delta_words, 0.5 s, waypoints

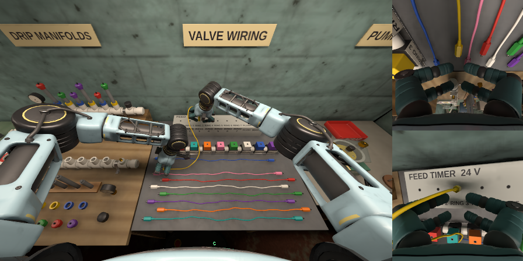R 20 480 499, -15 93 35, 99 17 -3, 23, tips 19 -20 109, 19 20 109, -19 19 109, -19 -19 109. L -156 544 271, -43 90 -1, 0 -1 -100, 14, tips 19 16 108, 19 -13 108, -19 -14 108, -19 14 108. Base. Head 0 49. Camera 592, 0 75 66, 100 0 0

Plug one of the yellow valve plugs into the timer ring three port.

R right 21 up 93 near 46 tipaway 1 ccw 3 close 2t500501500i500500500m500500500r500500500 L right 2 down 12 near 1 tipaway 0 open 2t500499500i500498501m500498501r500502501 B500500500
